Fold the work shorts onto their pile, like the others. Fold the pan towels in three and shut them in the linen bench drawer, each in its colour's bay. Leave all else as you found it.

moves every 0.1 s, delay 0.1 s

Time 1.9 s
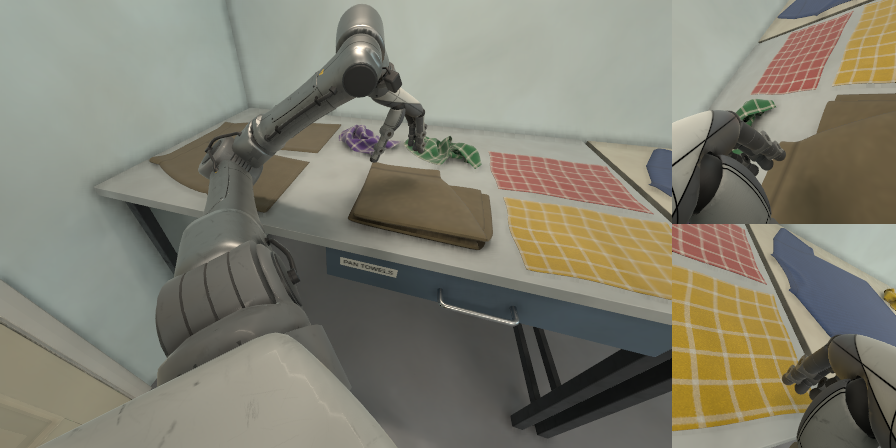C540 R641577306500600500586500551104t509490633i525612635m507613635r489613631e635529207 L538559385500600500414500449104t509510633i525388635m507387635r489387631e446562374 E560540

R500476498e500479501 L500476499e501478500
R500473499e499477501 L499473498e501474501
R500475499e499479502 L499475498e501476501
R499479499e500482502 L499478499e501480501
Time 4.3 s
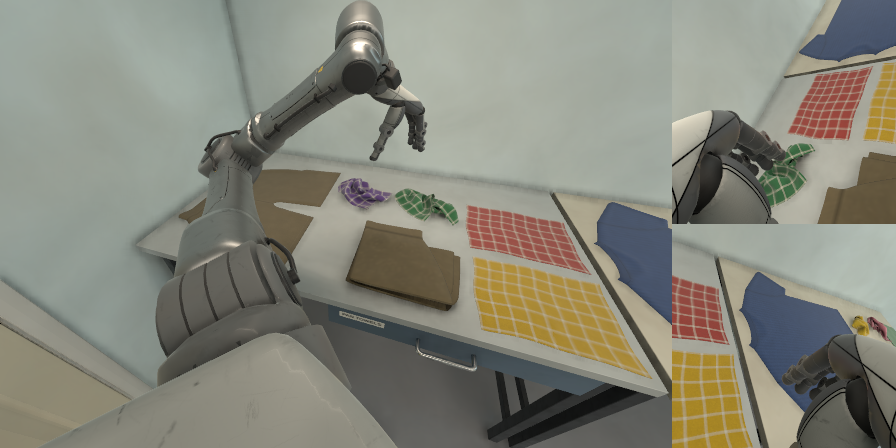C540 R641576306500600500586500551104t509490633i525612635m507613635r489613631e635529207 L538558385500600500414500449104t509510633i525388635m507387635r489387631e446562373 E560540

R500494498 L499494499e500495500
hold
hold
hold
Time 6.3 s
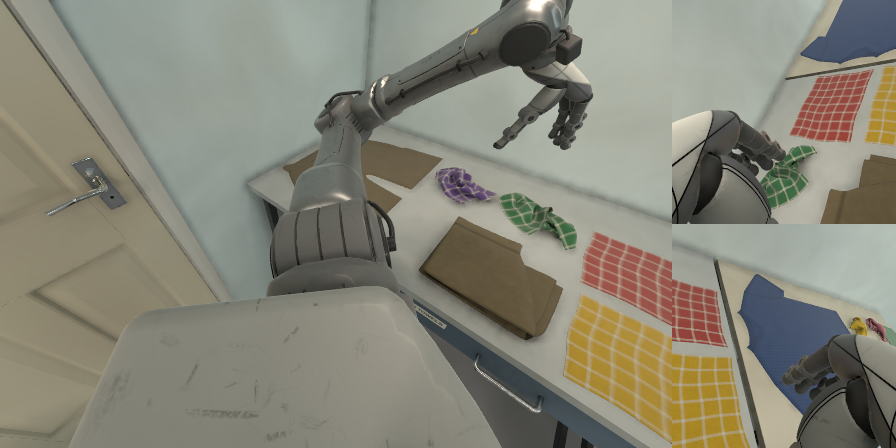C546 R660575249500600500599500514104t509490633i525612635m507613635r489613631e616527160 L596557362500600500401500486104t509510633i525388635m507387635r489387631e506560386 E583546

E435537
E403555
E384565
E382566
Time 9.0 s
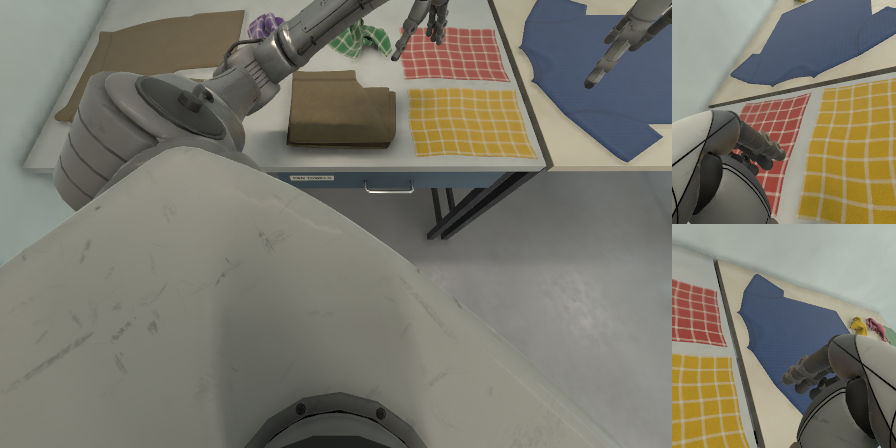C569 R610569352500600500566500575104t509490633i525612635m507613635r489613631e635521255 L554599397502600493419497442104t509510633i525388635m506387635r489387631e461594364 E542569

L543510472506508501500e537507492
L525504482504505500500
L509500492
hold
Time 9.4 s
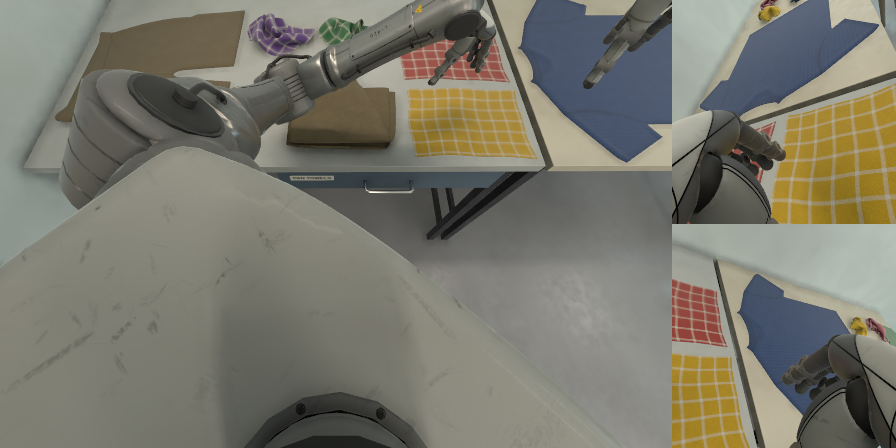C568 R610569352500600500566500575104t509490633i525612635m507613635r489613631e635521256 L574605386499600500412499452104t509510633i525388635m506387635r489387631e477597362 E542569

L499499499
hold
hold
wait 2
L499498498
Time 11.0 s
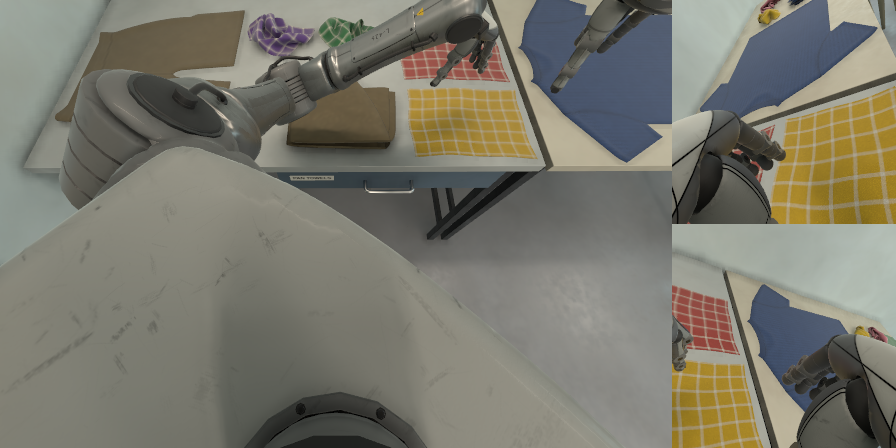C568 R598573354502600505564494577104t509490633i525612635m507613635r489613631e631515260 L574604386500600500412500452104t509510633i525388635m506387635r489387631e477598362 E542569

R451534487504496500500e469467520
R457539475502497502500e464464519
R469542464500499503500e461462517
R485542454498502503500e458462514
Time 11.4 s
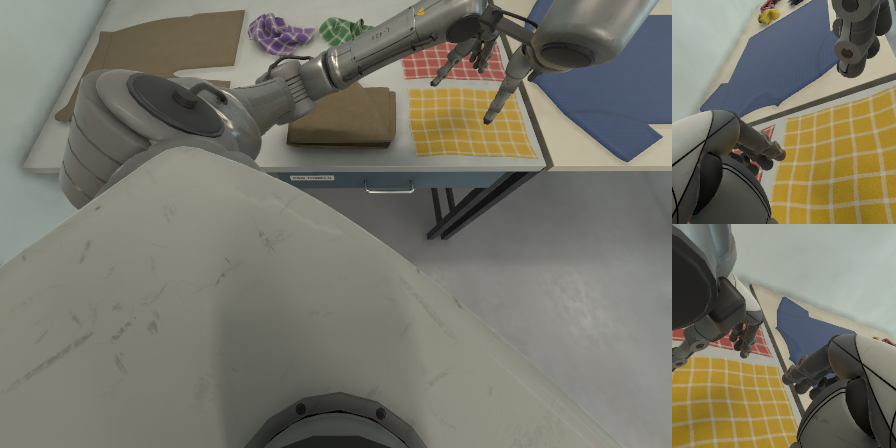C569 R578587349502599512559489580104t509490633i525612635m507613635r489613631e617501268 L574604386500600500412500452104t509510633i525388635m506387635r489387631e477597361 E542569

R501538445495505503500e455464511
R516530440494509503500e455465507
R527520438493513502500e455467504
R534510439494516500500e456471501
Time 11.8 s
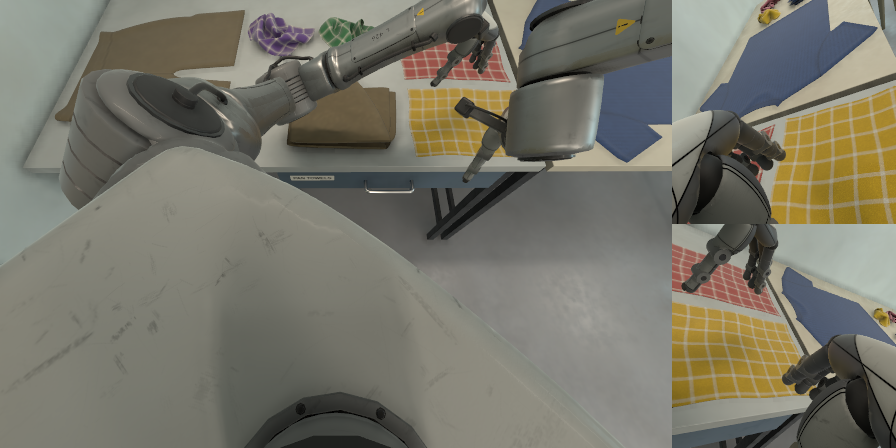C569 R579605324498600506567497574104t509490633i525612635m507613635r489613631e594481273 L574604386500600500412500452104t509510633i525388635m506387635r489387631e477598361 E542569

R536501443495517499500e459475499
R534495449496517499500e463479499
R528492458497515499500e468483499
R521492469498512499500e475489500
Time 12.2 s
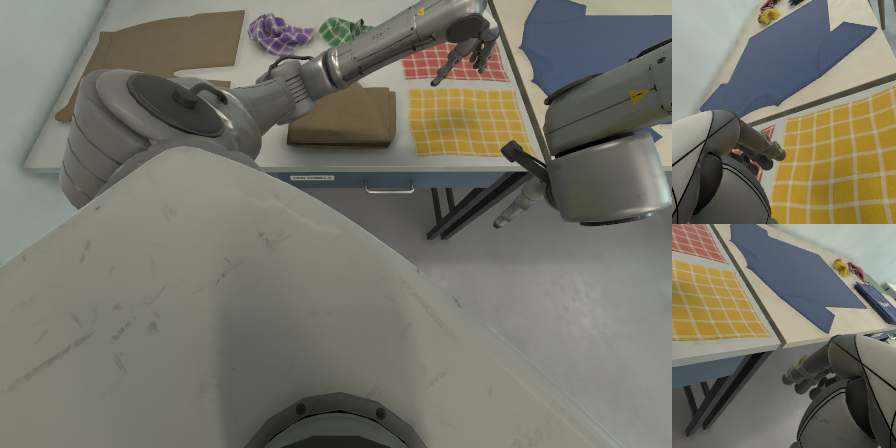C568 R593606303498600502581500559104t509490633i525612635m506613635r489613631e583473271 L574604386500600500412500452104t509510633i525388635m506387635r489387631e477598362 E542569

R513494480498508498500e483494501
R506497491e490499502
Re495501502
R500500499500500500500
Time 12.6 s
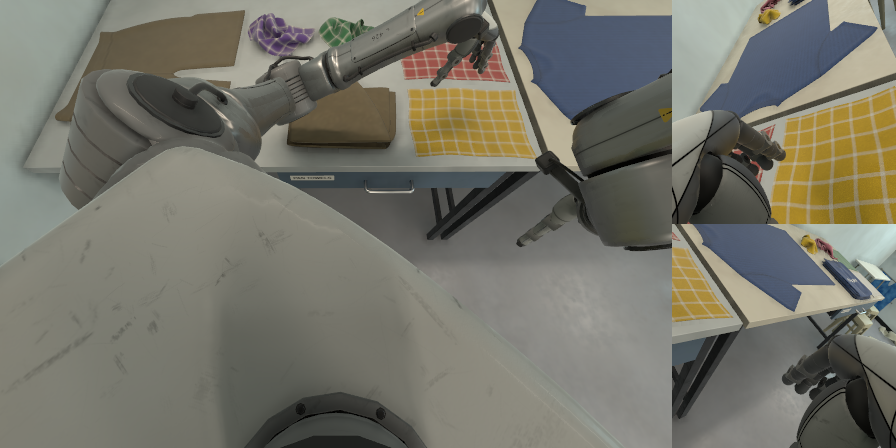C568 R599603294500600500588500548104t509490633i525612635m506613635r489613631e576469271 L574604386500600500412500452104t509510633i525388635m506387635r489387631e477598362 E542569

hold
hold
R498500499
R495502498500502503500
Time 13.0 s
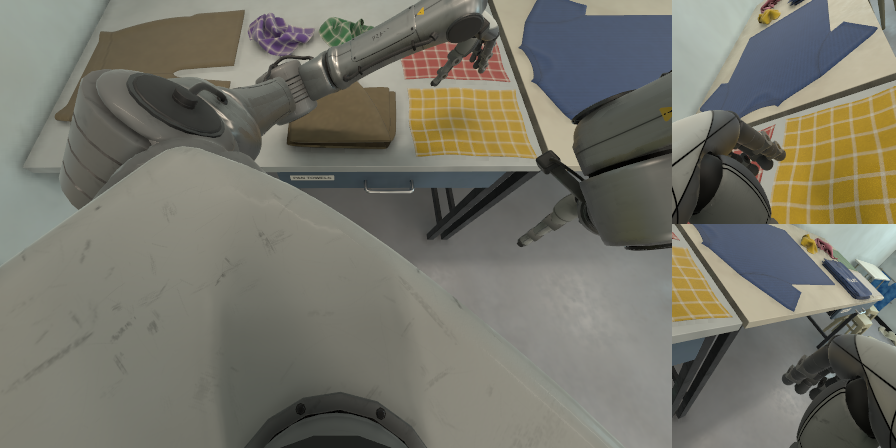C568 R599603294500600500588500548104t509490633i525612635m506613635r489613631e576469270 L574604386500600500412500452104t509510633i525388635m506387635r489387631e477597362 E542569

R491506497500504506500
R485510496501506510500e521507499
R478513496501508514500e531509497
R472515496501511517500e536512495
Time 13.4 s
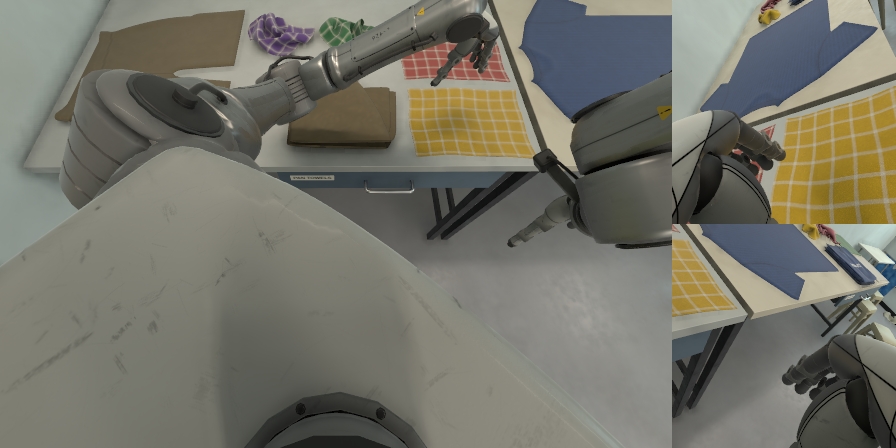C568 R595606294492600500590507543104t509490633i525612635m506613635r489613631e580471270 L574604386500600500412500452104t509510633i525388635m506387635r489387631e477598362 E542569

R466515497501513521500e541516492
R462512499501516525500e547519488
R458507502502519528500e553523484
R456501506502521531500e558529478
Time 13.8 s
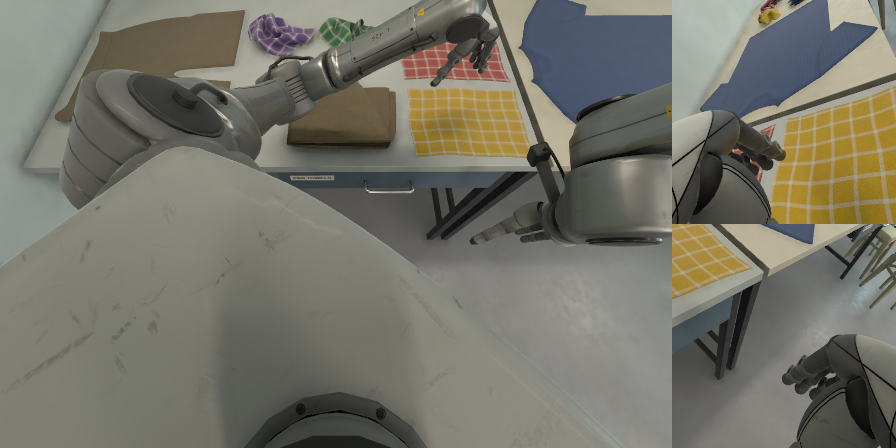C568 R580612293464593505590534526104t509490633i525612635m506613635r489613631e596477268 L574604386500600500412500452104t509510633i525388635m506387635r489387631e477598362 E542569

R458493512503524534500e561534472
R464484519503527536500e562539465
R471478522503530537500e561545460
R480476522501533539500
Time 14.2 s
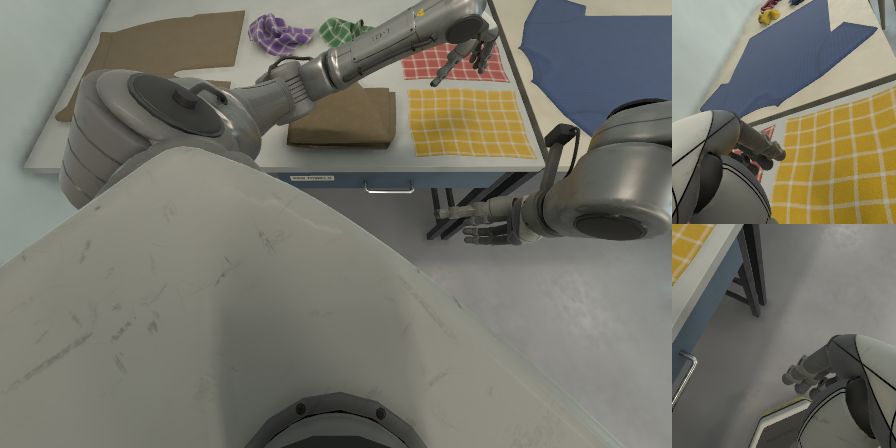C568 R560609299431567526569572497104t509490633i525612635m506613635r489613631e619489258 L574604386500600500412500452104t509510633i525388635m506387635r489387631e477598361 E542569

R487479518498537541500
R493484514493541543500
R498490515488546546500
R507495523484553550500
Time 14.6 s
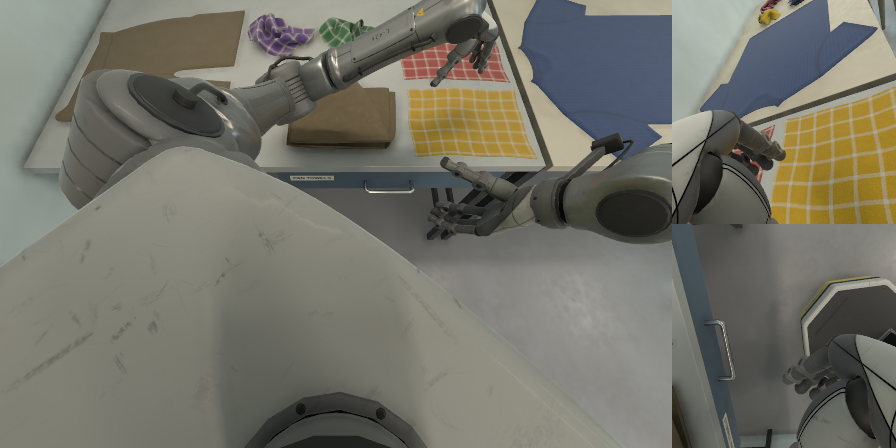C568 R553598311433523570498594467104t509490633i525612635m506613635r489613631e642515240 L574604386500600500412500452104t509510633i525388635m506387635r489387631e477598362 E542569

R516499536480560555500
R525501544477564559500e512566487
R532500545477564561500e506557494
R534495539479561559500
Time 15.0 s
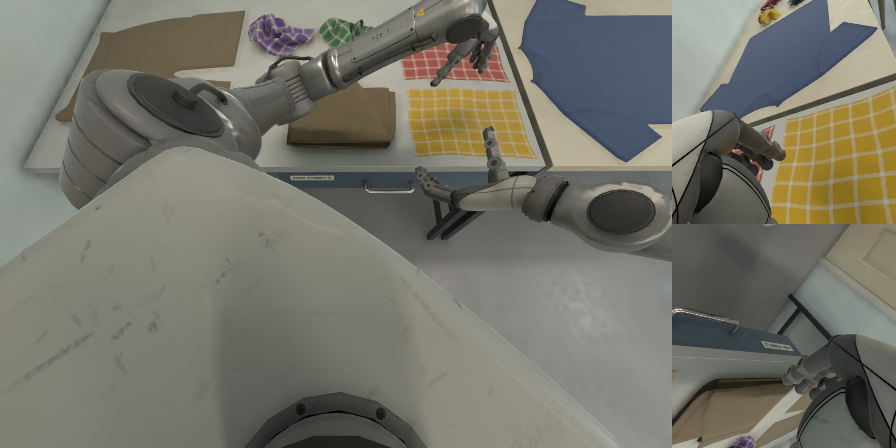C568 R564597329497523597411544487104t509490633i525612635m506613635r489613631e647538236 L574604386500600500412500452104t509510633i525388635m506387635r489387631e477597362 E542569

R532489529481554553500
R529490518483548547500
R526494510484545543500e498520502
R524500503485544540500e498531499
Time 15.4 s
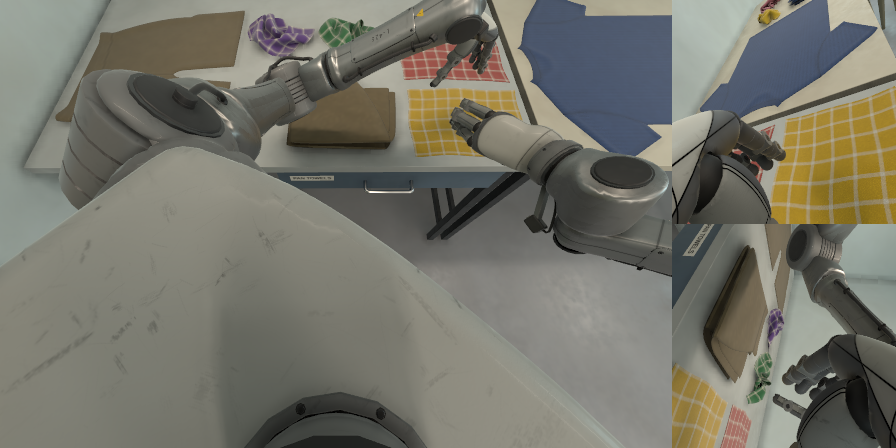C568 R579596340532565569420480556104t509490633i525612635m506613635r489613631e647547236 L574605386500600500412500452104t509510633i525388635m506387635r489387631e477598362 E542569

R522503496488541534500e497546494
R522505491492534525500e494557489
R523507487495527518500e491558485
R526510483495524514500e489555482
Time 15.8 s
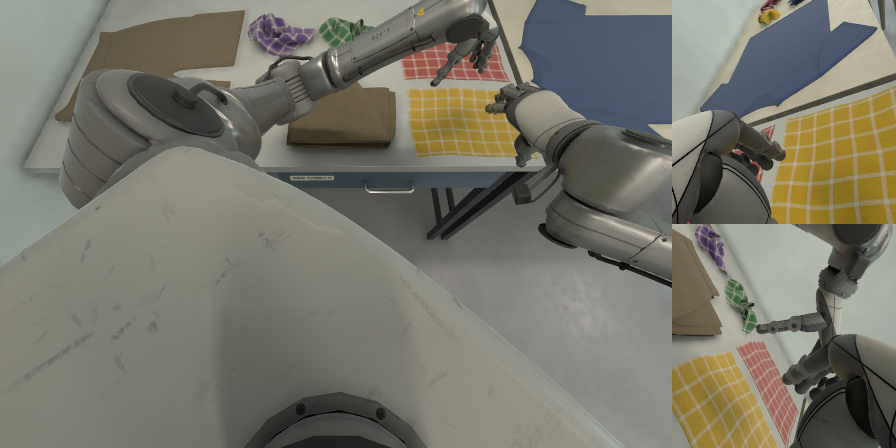C568 R588598338527588540469468590104t509490633i525612635m506613635r489613631e646561233 L574604386500600500412500452104t509510633i525388635m506387635r489387631e477598362 E542569

R527512479494523512500e486553481
R526515475493521512500e485548480
R525516472492520511500e484542480
R523516471492518510500e484537482
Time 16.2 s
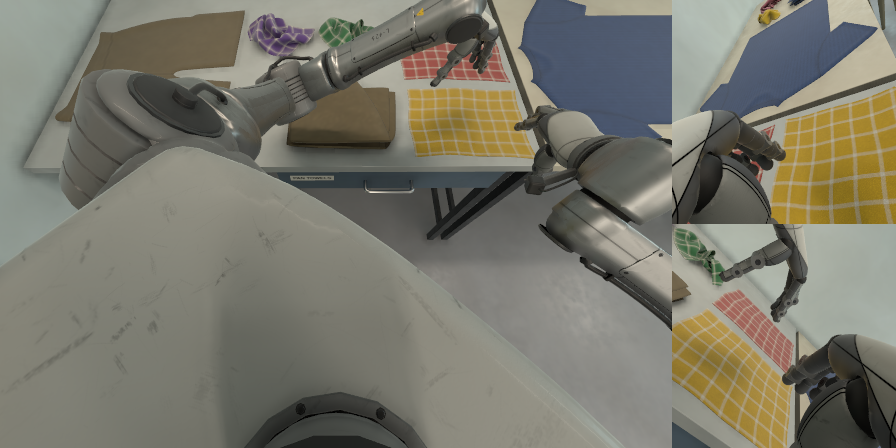C568 R599604329518596524507475597104t509490633i525612635m506613635r489613631e641583224 L574604386500600500412500452104t509510633i525388635m506387635r489387631e477598362 E542569

R520516472492516509500e485532483
R517516473492514508500e486527484
R514513474493511506500e486522486
R511511477494509505500e488518488
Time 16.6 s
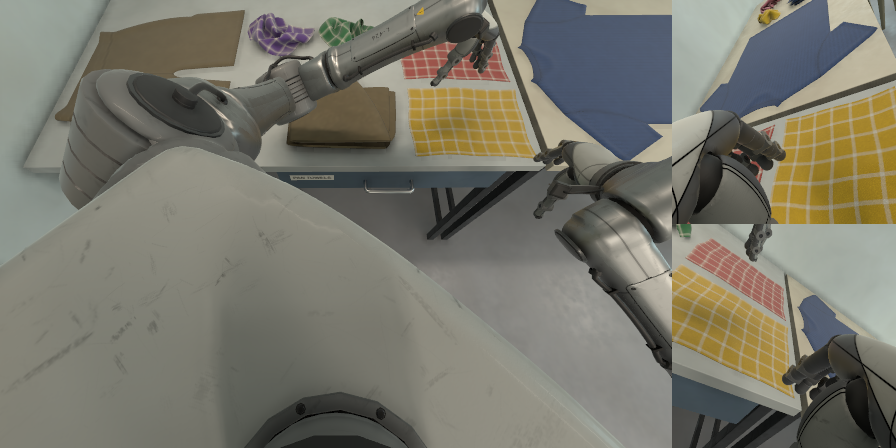C568 R608611317507599509532489594104t509490633i525612635m506613635r489613631e635597215 L574604386500600500412500452104t509510633i525388635m506387635r489387631e477598362 E542569

R508509481495508504500e491514491
R505506486496506503500e494509495
R503504491497503502500e496506497
hold
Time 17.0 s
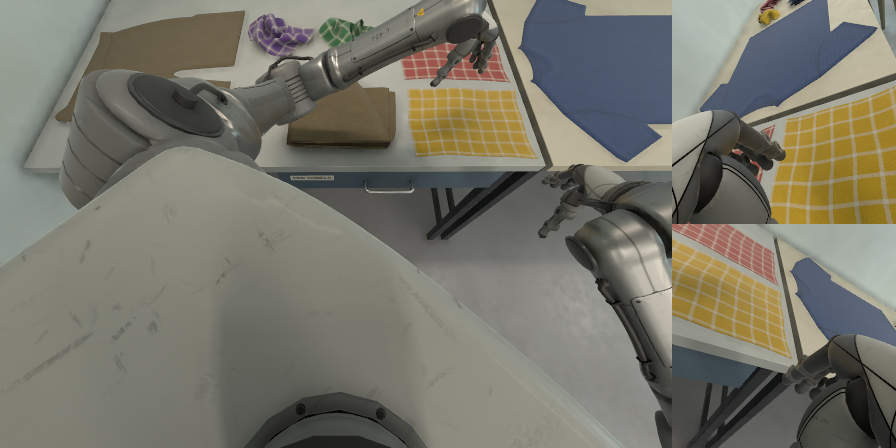C568 R612616308500600501544499590104t509490633i525612635m506613635r489613631e631604210 L574604386500600500412500452104t509510633i525388635m506387635r489387631e477598362 E542569

R500500498
hold
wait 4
R499498499
hold
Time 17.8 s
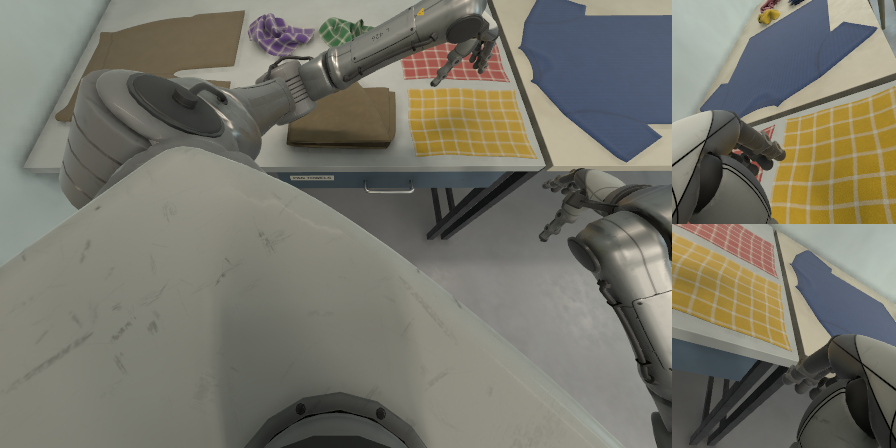C568 R613617307500600500544500590104t509490633i525612635m506613635r489613631e630604210 L574604386500600500412500452104t509510633i525388635m506387635r489387631e477598362 E542569

hold
R499499499
L502501501
L505503504500499500500
L509506507
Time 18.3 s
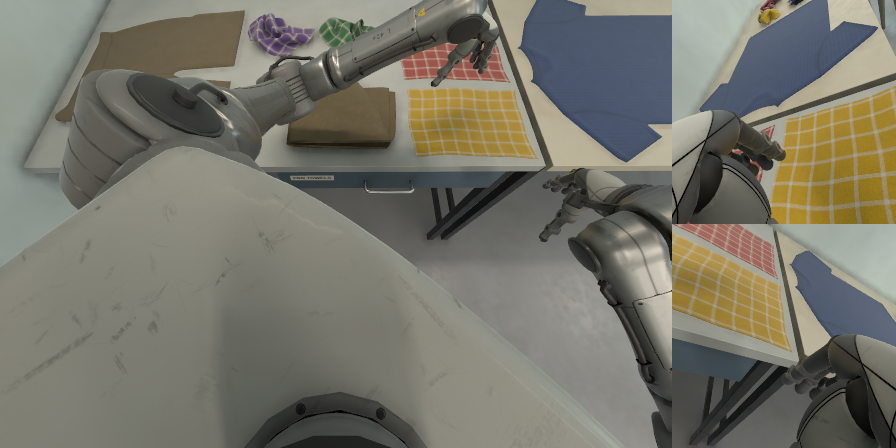C568 R613616307500600500544500590104t509490633i525612635m506613635r489613631e631604210 L575605387500600500412500452104t509510633i525388635m506387635r489387631e477598362 E542569

L512509509500498500500
L514511511500497500500
L516512513500497499500
L517512514501497499500
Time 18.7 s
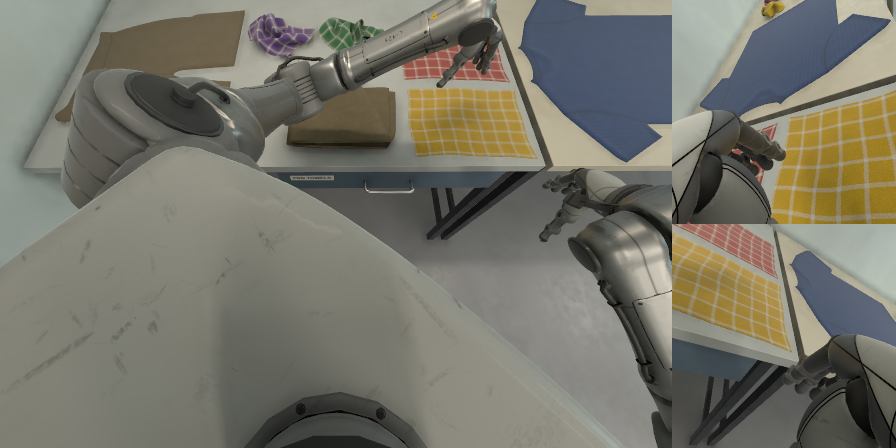C568 R613616307500600500544500590104t509490633i525612635m506613635r489613631e630604210 L580609392499600500414499449104t509510633i525388635m506387635r489387631e481597361 E542569

L517512514501497500500
L516511513
L513510511501498499500
L510507508
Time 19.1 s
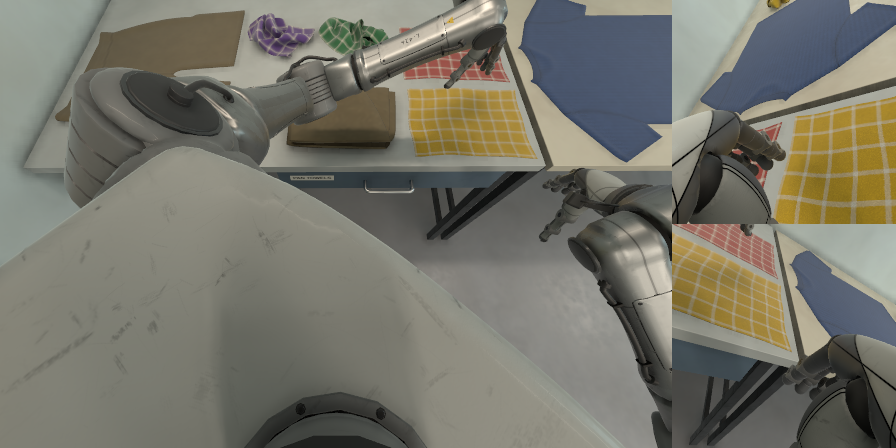C568 R613616307500600500544500590104t509490633i525612635m506613635r489613631e630604210 L587615398499600500416499446104t509510633i525388635m506387635r489387631e488596361 E542569

L506505506500499499500
L503502502500499500500
L500500500
hold
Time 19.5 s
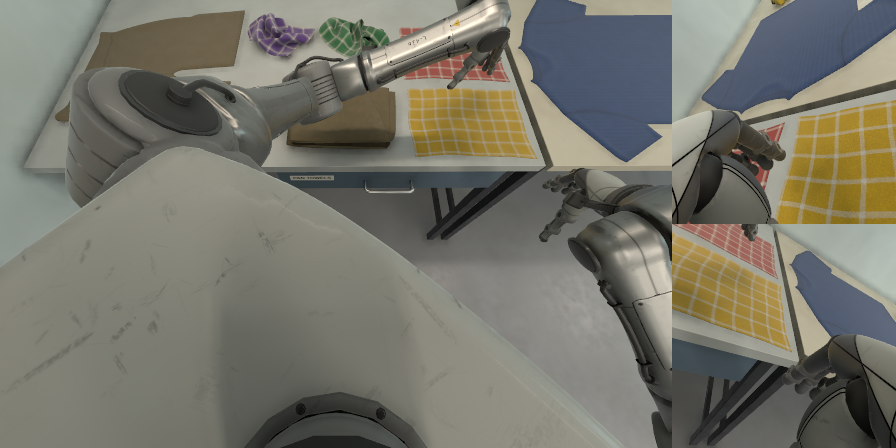C568 R613616307500600500544500590104t509490633i525612635m506613635r489613631e630604210 L590617400499600500417499445104t509510633i525388635m506387635r489387631e491596360 E542569

hold
hold
L500499499e509509490
Le518517481
Le522519476
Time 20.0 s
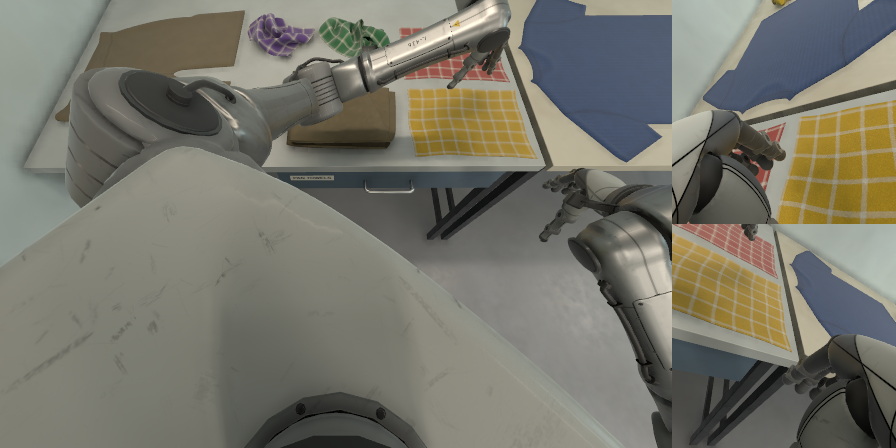C568 R613616307500600500544500590104t509490633i525612635m506613635r489613631e631604210 L590617400500600500417500445104t509510633i525388635m506387635r489387631e492597358 E542569

Le524516475
Le520511479
hold
hold
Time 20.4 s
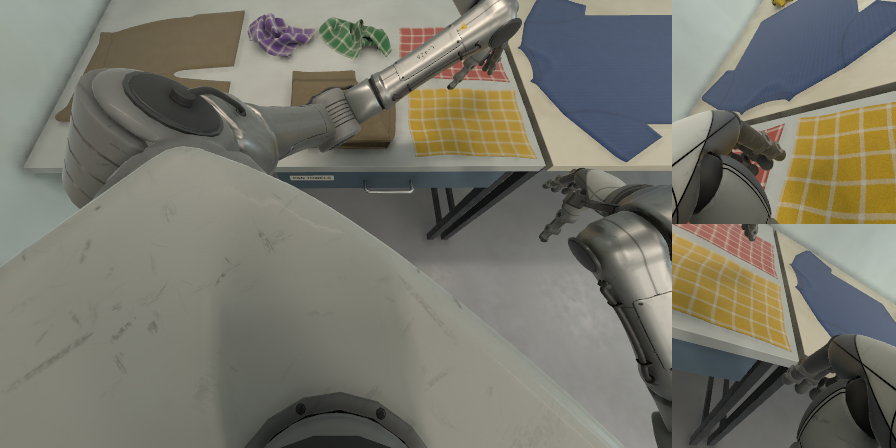C568 R613616307500600500544500590104t509490633i525612635m506613635r489613631e630604210 L590617400500600499417500445104t509510633i525388635m506387635r489387631e500605349 E542569

hold
B500501502
B499503508
L498499500 B498507517
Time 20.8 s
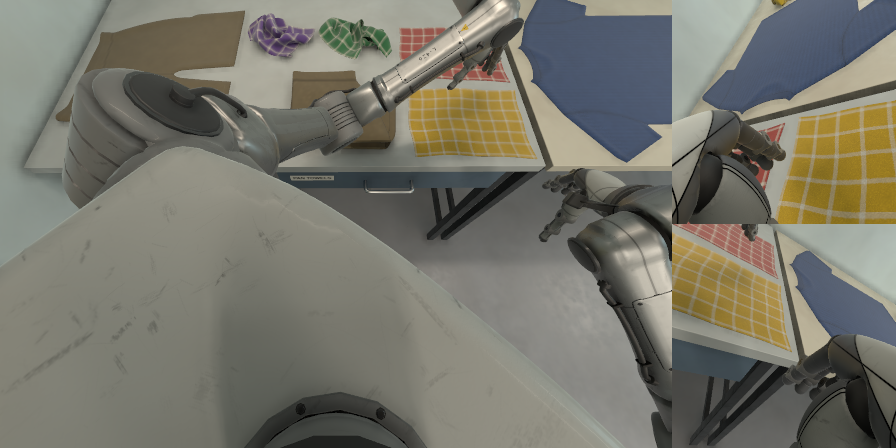C568 R612616307500600500544500590104t509490633i525612635m506613635r489613631e630604211 L590617400499600500417500445104t509510633i525388635m506387635r489387631e500605349 E542569

B498511526
B497515535
B496518544
B495521552
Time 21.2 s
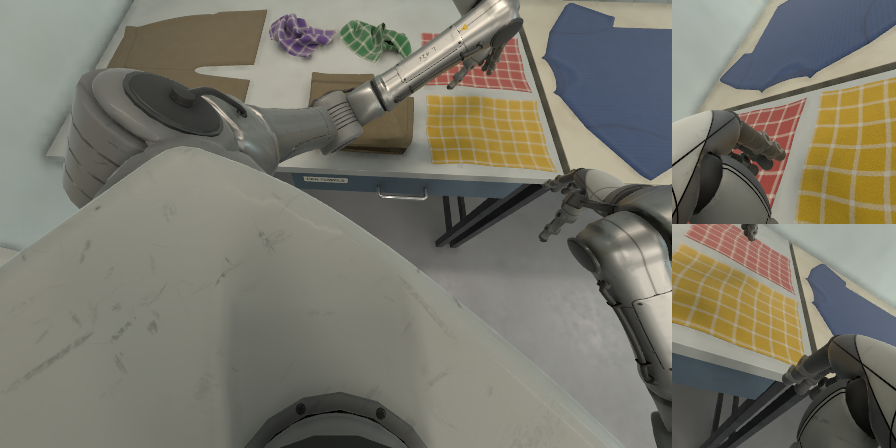C568 R612616307500600500544500590104t509490633i525612635m506613635r489613631e630604210 L589617400499600500417499444104t509510633i525388635m506387635r489387631e500605349 E542569

B494524559
B493527565
B492529570
B491530575
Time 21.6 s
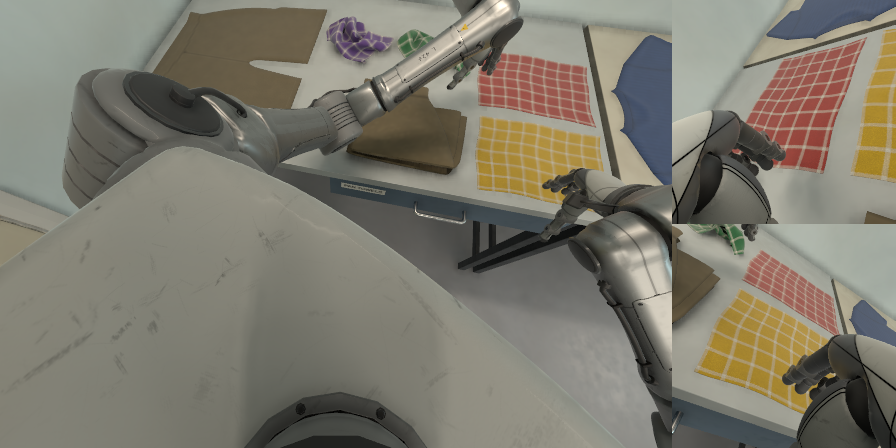C568 R612617307500600500544500590104t509490633i525612635m506613635r489613631e630604210 L589617400499600500417499444104t509510633i525388635m506387635r489387631e500605349 E542569

B491532579
B491533582
B490534583
B490534583
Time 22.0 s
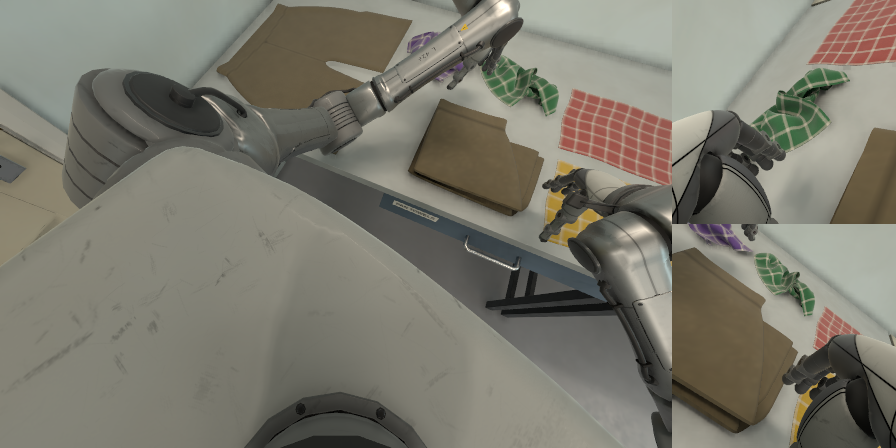C568 R612616307500600500544500590104t509490633i525612635m506613635r489613631e630604210 L590617400499600500417499445104t509510633i525388635m506387635r489387631e501605348 E542569

B491533582
B491533581
B491532578
B492530574
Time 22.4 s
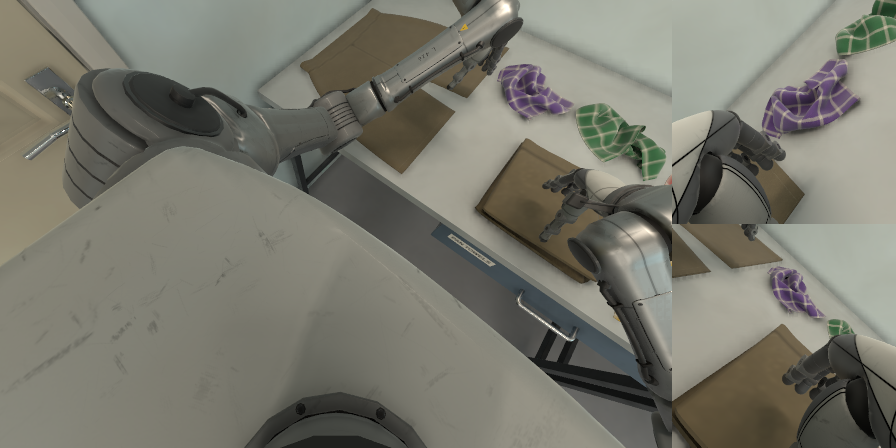C568 R612616307500600500544500590104t509490633i525612635m506613635r489613631e630604209 L590617400500600500417499445104t509510633i525388635m506387635r489387631e501605348 E542569

B492528570
B493526563
B494523557
B495520550
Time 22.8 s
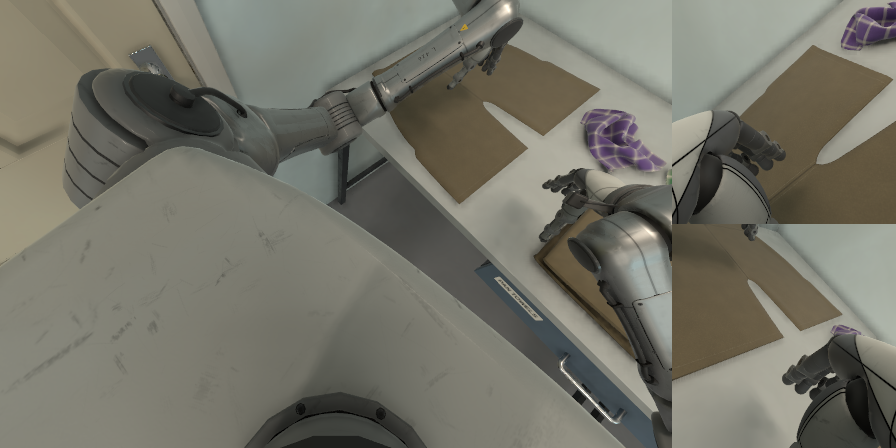C568 R613616307500600500544500590104t509490633i525612635m506613635r489613631e630604213 L590617400500600500417500445104t509510633i525388635m506387635r489387631e498605349 E542569

B496517542
B497514534
B498510525
B498507515
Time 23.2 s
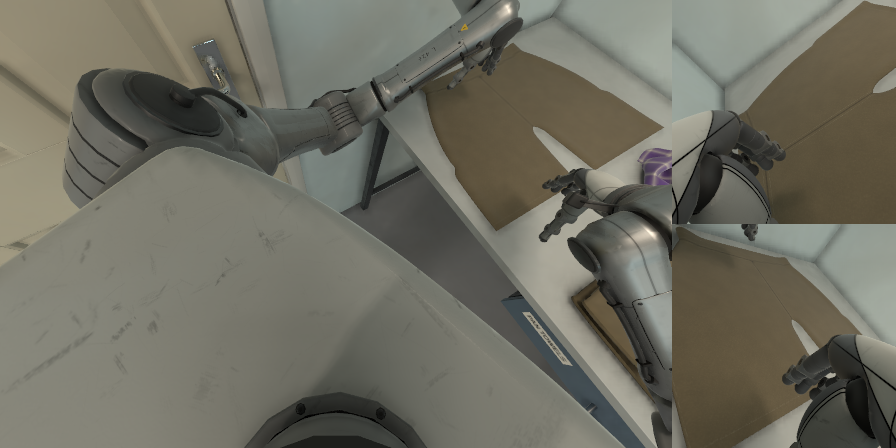C568 R613616307500600500544500590104t509490633i525612635m506613635r489613631e631604209 L590617400500600500417500445104t509510633i525388635m506387635r489387631e501605348 E542569

B499503506
hold
hold
hold
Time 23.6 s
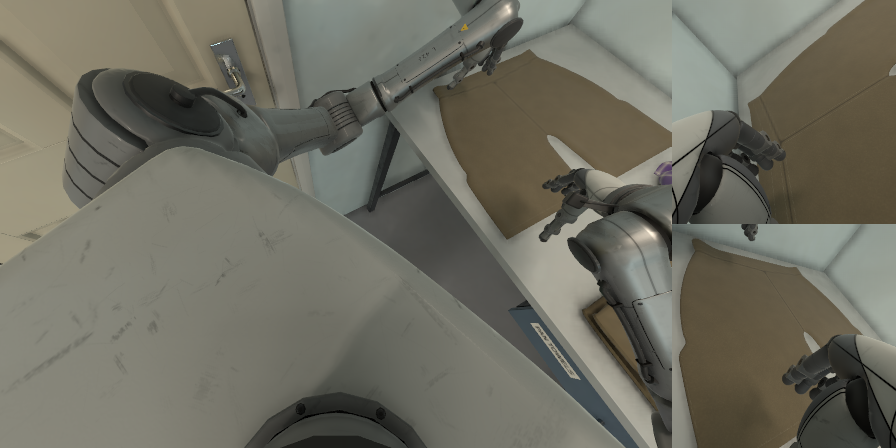C568 R613616307500600500544500590104t509490633i525612635m506613635r489613631e631604210 L590617400500600500417500445104t509510633i525388635m506387635r489387631e501605348 E542569

hold
hold
E491493
E467473
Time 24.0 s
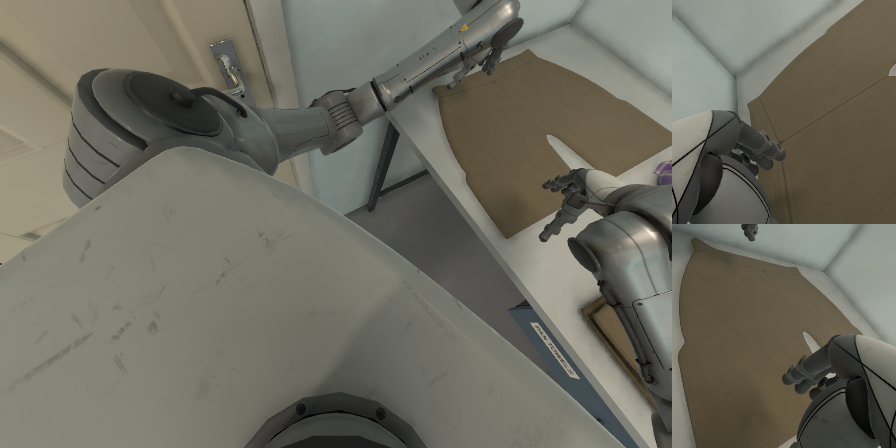C568 R613616307500600500544500590104t509490633i525612635m506613635r489613631e630604210 L590617400500600500417500445104t509510633i525388635m506387635r489387631e501605349 E542569

E434445
E406420
E393409
E400415
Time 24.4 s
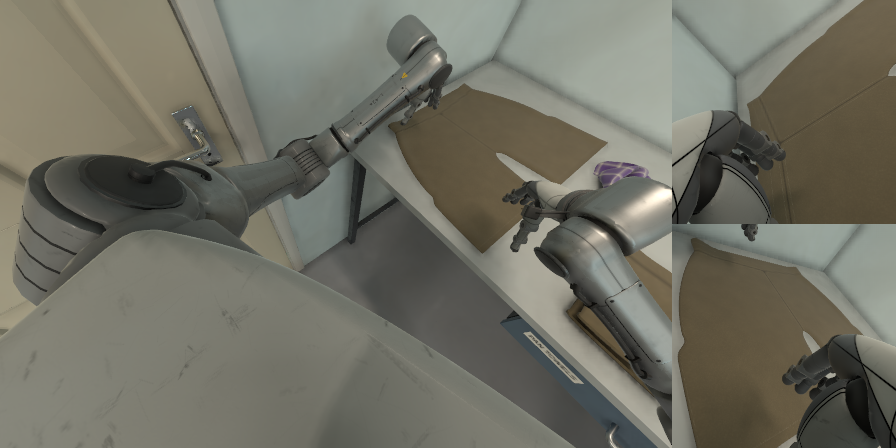C558 R595619325500600500524500597104t509490633i525612635m506613635r489613631e634606234 L553620411500600500431499428104t509510633i525388635m506387635r489387631e477607342 E530558

E428439
hold
hold
hold
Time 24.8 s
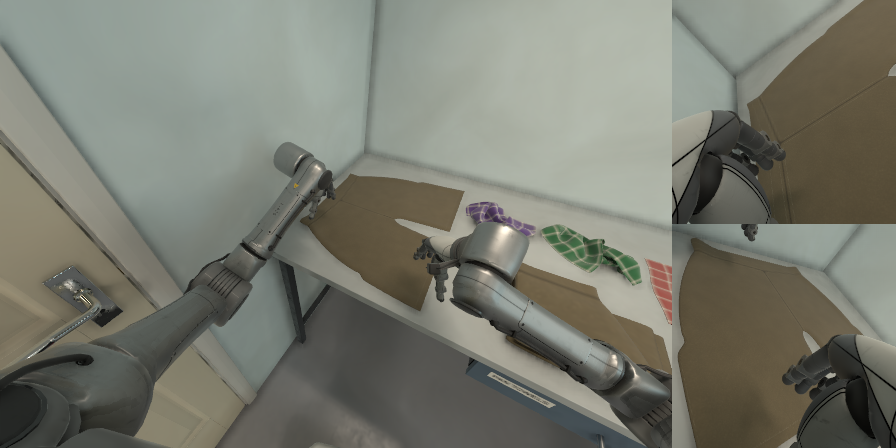C541 R559624346500600500489500599104t509490633i525612635m506613635r489613631e626611273 L490625412500600500460499409104t509510633i525388635m506387635r489387631e442612321 E510541

hold
hold
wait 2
R499501499t501504501i500496501m500496500r500496500 L498501501t501496501i500504501m500504500r500504500
R499503499t501507501i500493501m500493500r500493500 L497504502t501493501i500507501m500507500r500507500
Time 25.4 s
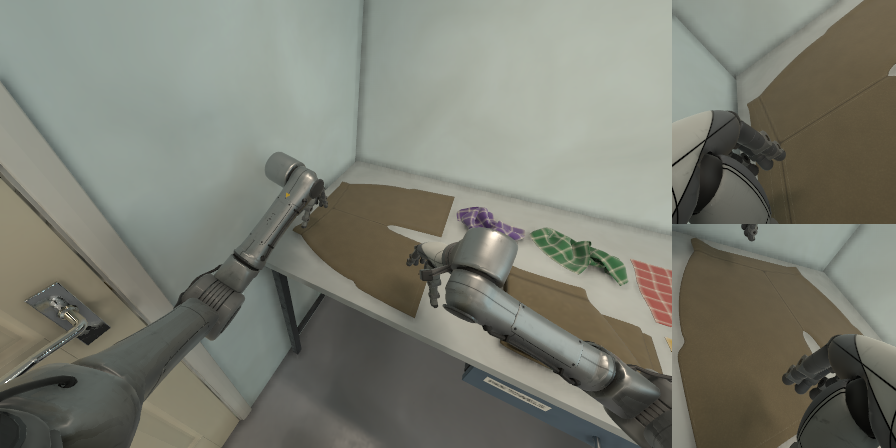C540 R557624347500600500487500599104t509490633i525612635m506613635r489613631e625612276 L486625412500600500461500408104t509510633i525388635m506387635r489387631e441613320 E509540

R498507499t502510500i500491500m500490500r500490500 L495506504501499501500t502490500i500510500m500510500r500510500
R496509499t502510500i500490500m500489500r500490500 L493508505t502490500i500510500m500511500r500510500
R495511500501500500500t502510500i500490500m500489500r500489500 L491511507502499501500t502490500i500510500m500511500r500511500
R495512500t502510500i500490500m500489500r500489500 L489512508502499501500t502490500i500510500m500511500r500511500
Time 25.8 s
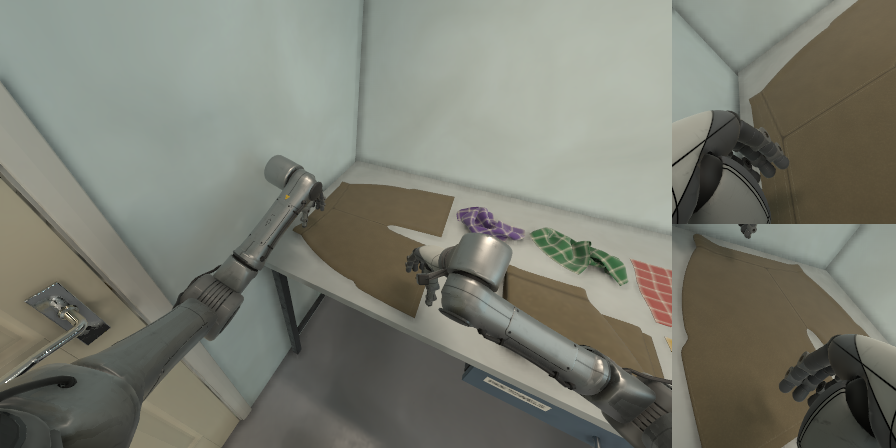C540 R556628347500600500487500599082t511502634i525600636m506600635r489601631e625613275 L484628414499600500462500407081t511498634i525401636m506400635r489399631e440613320 E509540

R495514499501501500500t502510500i500490500m500489500r500489500 L489513508502499502500t502490500i500510500m500510500r500511500
R495514500t502510500i500490500m500489500r500490500 L489513508t502490500i500510500m500511500r500510500
R495513500t502510500i500490500m500489500r500490500 L489513508502499501500t502490500i500510500m500511500r500510500
R496513499t502510500i500490499m500490500r500490500 L489512509502498501500t502490500i500510500m500511500r500510500
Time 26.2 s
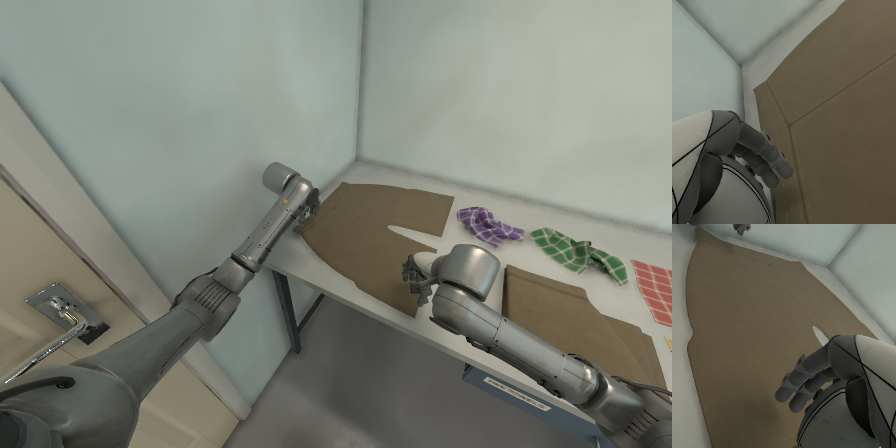C540 R554634347500600501488499599056t513515634i525587636m506586635r489587631e623617273 L479634419496600502463501407055t513485634i525414636m506414635r489413631e439613319 E509540

R496512499501500500500i500495499m500495500r500495500 L490511508i500505499m500505500r500505500
R497510499t500502500i500496500m500497500r500496500 L492510506501499501500t500498500i500504500m500503500r500504500
R498507499t500498500i500501500m500499500 L494507504502499501500t500502500i500501500
R498505499t500505499i500496499m500497499 L495505502t500496499i500505499m500502499
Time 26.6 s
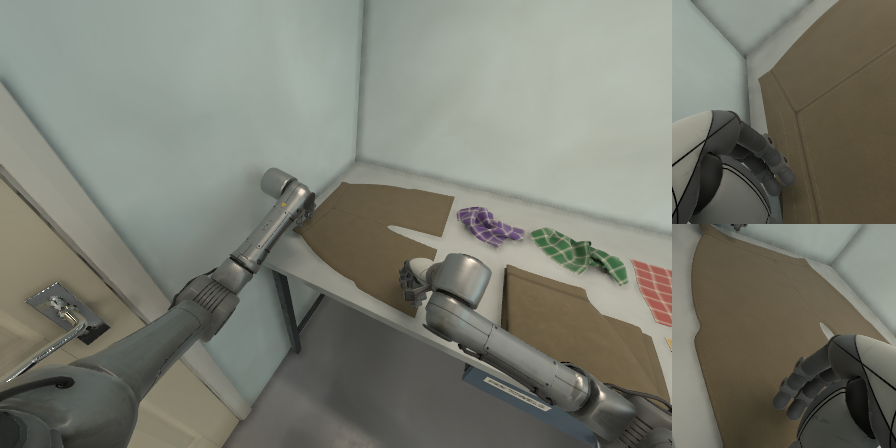C540 R553639347500600501488499599041t514522634i525579635m506579635r489579631e621619270 L475640422495600504465502406040t514478634i525421636m506422635r489421631e438613319 E509540

R498502499t500501500i500499500m500499500 L498502501501500501500t500499500i500501500m500501500
Rt500502500 L499500500t500498500i500501500
Rt500509499i500496500m500498500 Lt500493499i500504500m500502500
Rt500501500i500499500m500499500 Lt500499500i500499500m500499500
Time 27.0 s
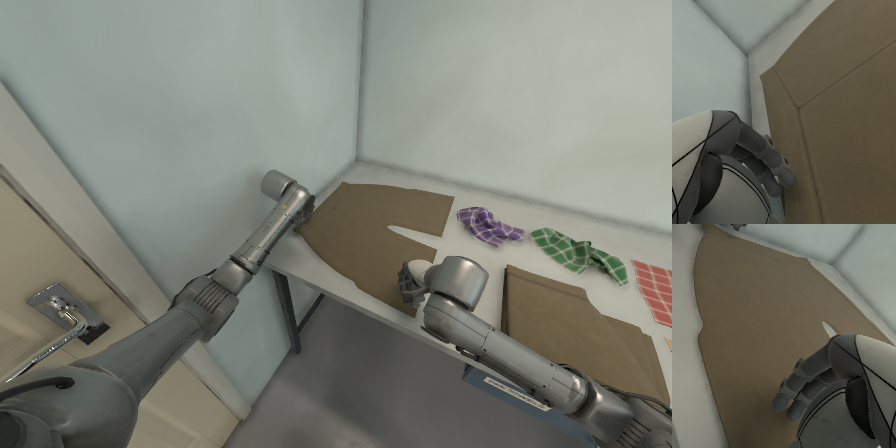C540 R552640347500600501488499599038t514524634i525578635m506577635r489578631e621620270 L475641423494600505465502406037t514476634i525423635m506423635r489422631e438613319 E509540

Rt500498500i500501500m500501500 Lm500499500
Rt499495501
hold
hold
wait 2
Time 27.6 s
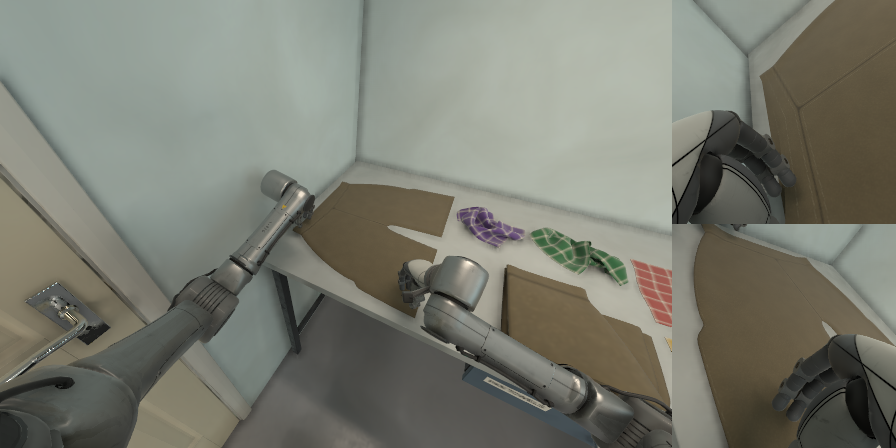C540 R552640347500600502488498599038t514524634i525578635m506578635r489578631e621620270 L474641423494600505465502406037t514475634i525422635m506422635r489422631e438614319 E509540

L499499499
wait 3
R500501499 L500500499
R500503500 L500502499
R500504500 L500504498
R500504499501501500500 L500504499
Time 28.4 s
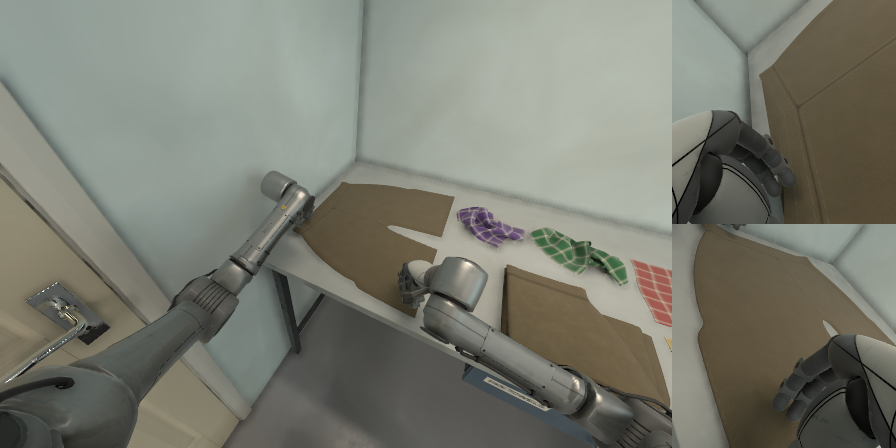C540 R552641348500600501488499599038t514524634i525578635m506578635r489578631e621620270 L474642423494600505465502406037t514475634i525422635m506422635r489422631e438614319 E509540

R500504499 L500504499
R499504499 L500503499
R499505499 L500504499
R500505499 L500504499
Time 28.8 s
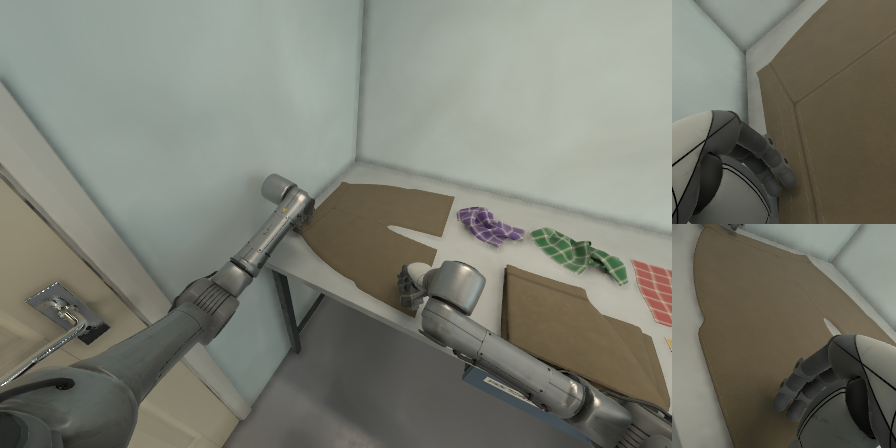C540 R552643348500600502489498599038t514524634i525578635m506578635r489578631e620621268 L474644423494600505465502406037t514475634i525422635m506422635r489422631e438614318 E509540

R500504500 L500504499
R500504499 L501504499
R500505499 L501504499
R499505499 L500504499
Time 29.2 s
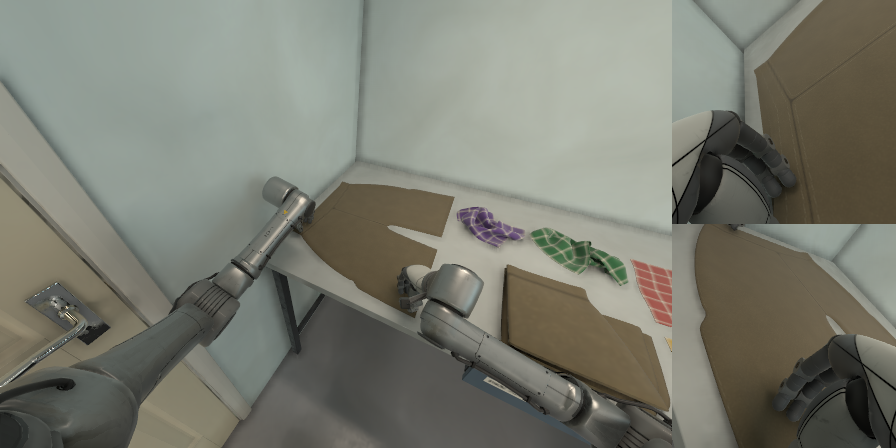C540 R552646348500600502489498599038t514524634i525578635m506578635r489578631e620622267 L475646423494600505465502406037t514475634i525422635m506422635r489422631e438615318 E509540

R499505500 L499504499
R499505500 L499504499
R500505499 L500504499
R500499499 L500498499
